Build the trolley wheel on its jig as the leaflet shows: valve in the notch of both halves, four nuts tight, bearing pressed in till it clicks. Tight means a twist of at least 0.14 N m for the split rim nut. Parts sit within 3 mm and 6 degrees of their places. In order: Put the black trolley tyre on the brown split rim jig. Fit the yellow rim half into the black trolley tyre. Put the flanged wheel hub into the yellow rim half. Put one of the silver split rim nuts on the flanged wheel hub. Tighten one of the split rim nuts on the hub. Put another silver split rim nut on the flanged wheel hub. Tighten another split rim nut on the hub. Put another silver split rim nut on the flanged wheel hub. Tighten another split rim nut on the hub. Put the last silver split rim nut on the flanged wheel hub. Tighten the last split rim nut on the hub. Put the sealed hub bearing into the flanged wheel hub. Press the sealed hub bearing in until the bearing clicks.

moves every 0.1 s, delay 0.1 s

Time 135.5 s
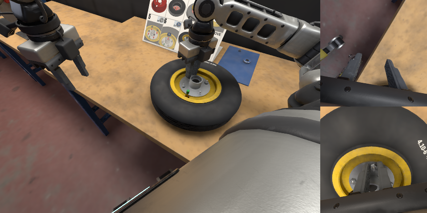C554 R529583349500600500579500562017e595543323 L442567324500600500529500596050e405513262 E468554

R500500500500441500500
R500500500500441500500
R500500500500441499500
R500500500500441499500
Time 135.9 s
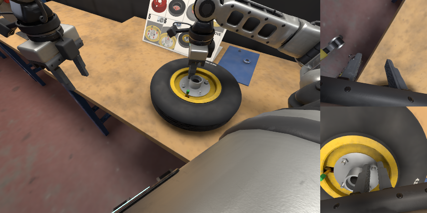C554 R529583349500600500492500600017e595542323 L442567324500600500529500596050e405513262 E468554

R500500500500441500500
R500500500500441500500
R500500500500441500500
R500500500500441500500
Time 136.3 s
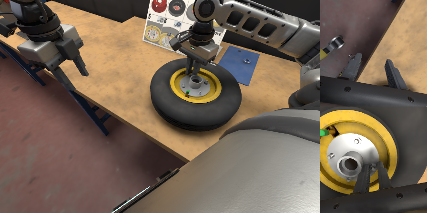C554 R529583349500600500419500558017e595542323 L442567324500600500529500596050e405513262 E468554

R500500500500441500500
R500501501500441500500e501496500
R500502500500441500500
R500502500500441500500
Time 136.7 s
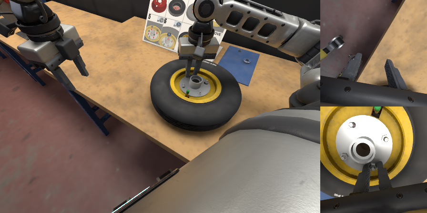C554 R529583349500600500401500486017e595541323 L442567324500600500529500596050e405513262 E468554

R500502500500445500500
R500502500500466500500
R500501500500487500500
hold
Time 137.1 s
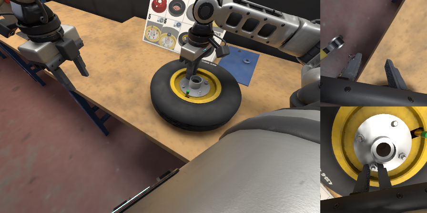C554 R529584349500600500437500423017e595541323 L442567324500600500529500596050e405513262 E468554

hold
R500500500500525500483
R500500500500549500500
R500500500500558500500
